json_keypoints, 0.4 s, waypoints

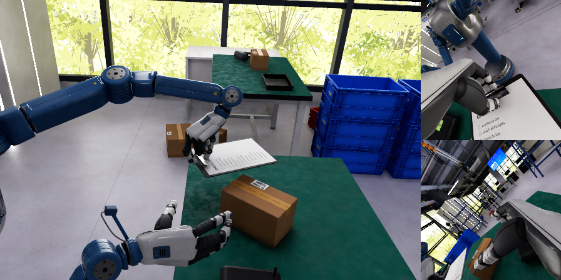R 779 9 326, 41 91 -9, 91 -41 9, 136, tips 21 -15 175, 30 148 177, 6 149 178, -18 150 173, -40 147 146. L 766 460 231, 3 1 -100, 90 43 3, 29, tips 21 -41 176, 34 -89 179, 9 -93 178, -14 -61 80, -31 -59 72. Camera 797 -729 938, 0 88 -47, 100 2 4
{"right": {"points": [728.9, -99.4, 336.5, 707.6, 41.1, 318.7, 849.7, -22.5, 333.1], "thumb": [21.2, -15.5, 175.3], "index": [29.9, 148.4, 177.0], "middle": [5.6, 149.1, 178.0], "ring": [-17.8, 149.7, 172.7], "little": [-39.9, 147.0, 145.9]}, "left": {"points": [761.7, 459.4, 350.9, 787.7, 471.0, 231.8, 743.4, 449.7, 230.2], "thumb": [20.6, -40.6, 176.2], "index": [34.1, -88.8, 178.7], "middle": [8.8, -93.4, 177.9], "ring": [-14.2, -61.4, 79.5], "little": [-31.2, -59.3, 72.4]}}

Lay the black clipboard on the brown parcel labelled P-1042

{"right": {"points": [728.7, -99.5, 336.4, 707.4, 41.0, 318.6, 849.5, -22.5, 333.1]}, "left": {"points": [785.8, 450.3, 351.0, 807.9, 450.5, 231.8, 773.5, 451.0, 230.4], "thumb": [27.8, -77.7, 163.1], "index": [30.5, -66.2, 170.5], "middle": [7.7, -74.1, 169.6], "ring": [-14.3, -61.7, 79.1], "little": [-30.4, -58.9, 72.8]}}
